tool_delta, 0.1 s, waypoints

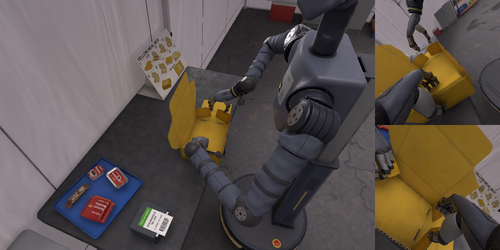R 141 884 920, -11 99 7, -97 -12 20, 56, tips 15 11 124, 21 82 126, 3 83 126, -12 82 122, -28 85 109. L 50 946 687, 3 99 12, -28 12 -95, 54, tips 15 -15 124, 21 -84 125, 4 -85 125, -12 -80 121, -28 -81 110. Base. Camera 1759, -2 73 68, 100 3 0

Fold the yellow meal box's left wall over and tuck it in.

R506490502506501530499t500500500i500500500m500500500r500500500l500500500 L500502505499501500485t501498501i500503500m500503500r500500500l500500500 B500500500
